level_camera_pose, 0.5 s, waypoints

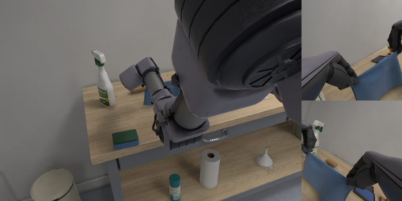R 149 414 948, -48 85 22, -49 -46 74, 0, tips 15 39 126, 21 52 126, 5 51 126, -11 47 122, -28 49 110. L -39 413 880, 22 85 48, 11 47 -88, 0, tips 15 -39 125, 21 -52 126, 5 -51 126, -11 -47 122, -28 -49 110. Base. Camera 1425, -3 49 87, 100 7 0
R537603487452585522451454574000t500500500i500500500m500500500r500500500l500500500 L490603470522585548511547412000t500500500i500500500m500500500r500500500l500500500 B500500500

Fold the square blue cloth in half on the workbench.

R537604487t502516495i499492497m500496498l500501500 L491603470t501485495i499510496m500504498l500499500
